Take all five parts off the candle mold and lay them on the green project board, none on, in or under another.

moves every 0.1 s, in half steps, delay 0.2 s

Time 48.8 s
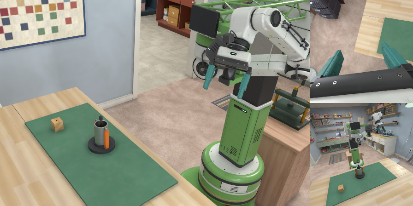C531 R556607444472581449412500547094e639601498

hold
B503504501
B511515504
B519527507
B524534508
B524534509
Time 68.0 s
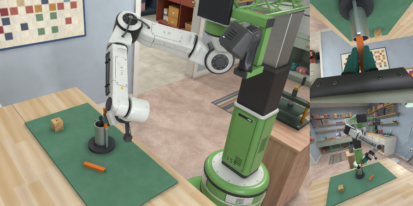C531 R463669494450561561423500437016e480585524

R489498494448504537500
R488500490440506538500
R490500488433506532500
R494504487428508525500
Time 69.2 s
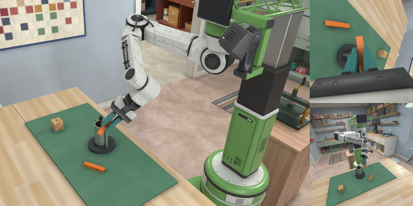C531 R462674486433573486426435516016e489600571

R550574483445518455500
R554588484456518453500
R551592487469514462500e545588521
R540586491481510472500
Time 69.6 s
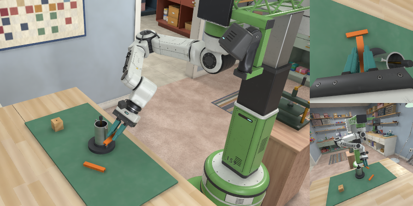C531 R470686483450577460418472549016e501623587

R527568497491504484500
R513546498497502493516
R504522501
hold
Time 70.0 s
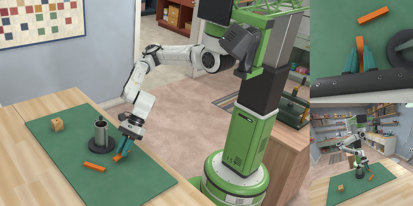C531 R479704480463578450419499558016e509638590

hold
R500500500
hold
hold
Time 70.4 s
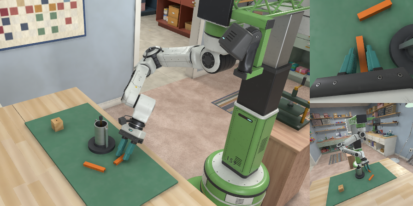C531 R479706481464579450419500559032e509640590

hold
R500482500
R499462504
R498440512
R493428525500500500540
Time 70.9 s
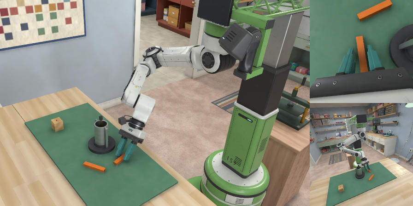C531 R479705480464579450419500559032e509640590

R492438545498500500540e521428541
R488460565498500500540
R485484583496504501540
R481500590493506505540
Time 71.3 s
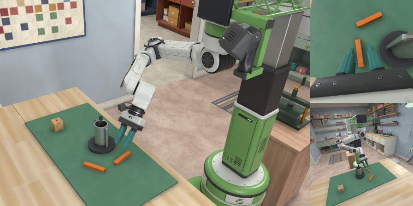C531 R478692486464579450419500559032e511628596

R476504583488512510540
R469500567483520513540
R458496537480524519533
R453496512478526520500
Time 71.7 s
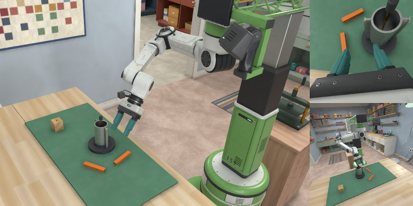C531 R474690504458575448422500563061e526621608

R460496497483522517500
R472498495490516512500
R486498497495508507500
R494498499
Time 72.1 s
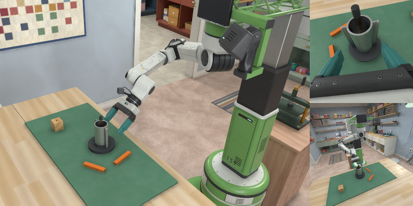C531 R465690508440560447434501575094e541638610

hold
hold
R495508493
R488516488502498500500
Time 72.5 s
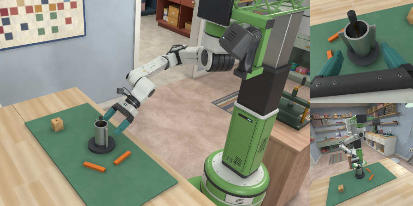C531 R463690508437557448437501577094e543643609

R485520485
R485518485e478510488
R485518485
R486516489
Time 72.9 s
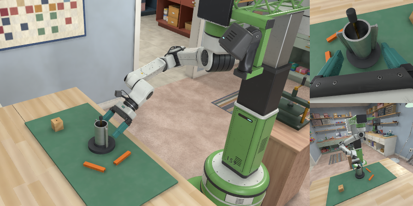C531 R461692506437558448436500577094e540645607

R491510492
hold
hold
R500498500500500500470
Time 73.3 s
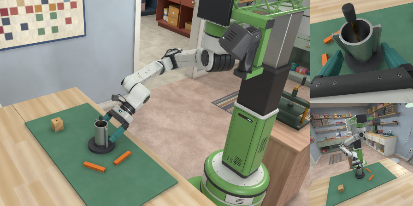C531 R458696503437558448436500577094e536647605

hold
hold
hold
R502500500
hold
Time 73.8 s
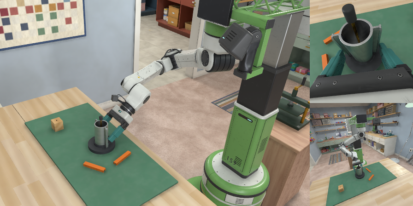C531 R458696503437558448436500577084e536647604

hold
hold
R500490500
R502480500
R502474500
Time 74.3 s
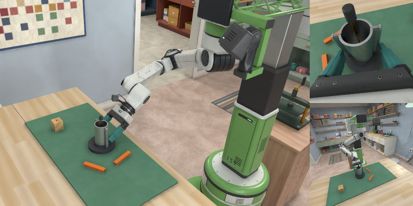C531 R458696503437558448436500577083e537647604

R502478500
R500484500
hold
hold
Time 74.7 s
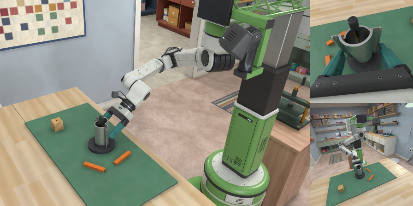C531 R458691503437558448436500577083e536645605

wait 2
R511494516491506492500
R520490532483516485500
R522490545473528472500e554502518
R520494546465538461500e557512513
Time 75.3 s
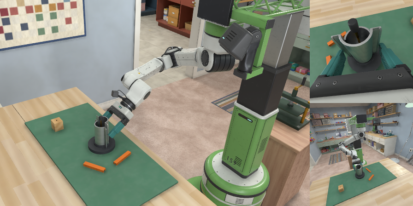C531 R459691504438558448437503578083e537644606

R512496545461544456500e554522506
R507498540461546456500e547532497
R500502535461548458500e536538491
R494502533461548458500
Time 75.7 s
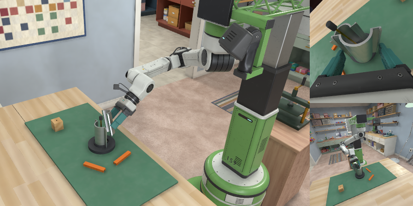C531 R463689514439561449464536586083e549647609

R490504531463548458500
R487504528463550458500
R483506525463552458500
R479504523465552461500
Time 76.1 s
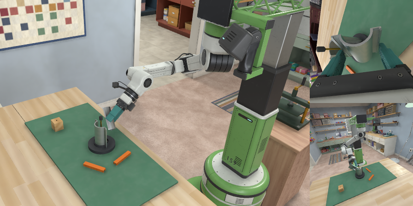C531 R462690521442566452510564576083e556655607

R476506520465552461500
R474508520465552461500
R472508517467554461500
R469508514467554461500
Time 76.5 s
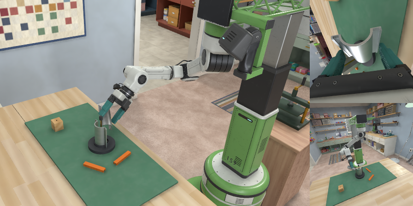C531 R458691526445570455555571544083e555663601

R465510512466556463500
R463512511468556464500
R461514511470558464500
R458514508468558464500
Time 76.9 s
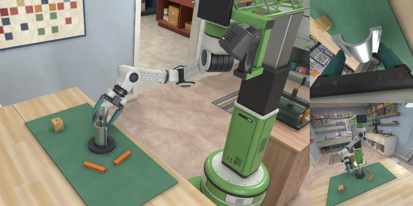C531 R451693529449575458583556499083e550668596

R456518506470558466500
R454524506472558466500
R453532503473556469500
R457538500477550473500
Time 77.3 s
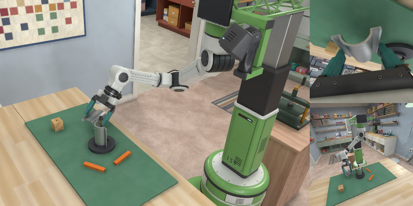C531 R442697531452579461584527453083e542672590

R472536499485534483500
R486530499491518492514
R494518501496506497500
hold
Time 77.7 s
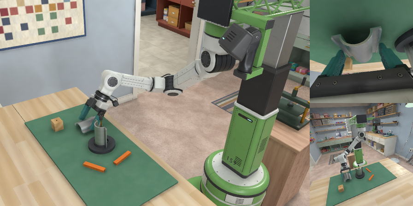C531 R434704531455582464565502424083e535674584

hold
hold
hold
hold
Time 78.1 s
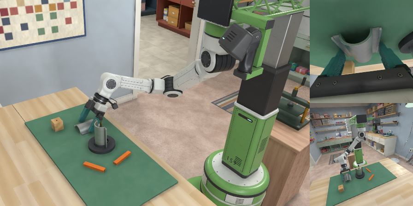C531 R433707532456582464563500422088e534675583

hold
R500482500e494488509
R502464498e491480515
R504440499500498502500
R505424497497496504460
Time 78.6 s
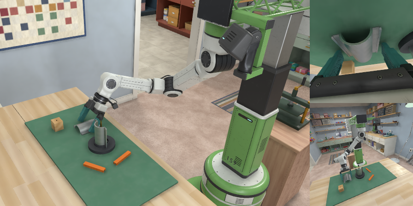C531 R433705532455582464563500422094e534674583

R514412492493490507460
R526416482490484510460
R544434472485476515500
R559454456478470518462
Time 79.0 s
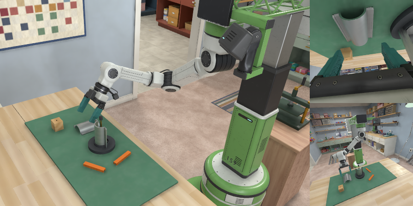C531 R435690531455580460566500425094e532669587

R570462444476470518500
R573462438479474516500
R568456440483480513500
R561454446488484508500
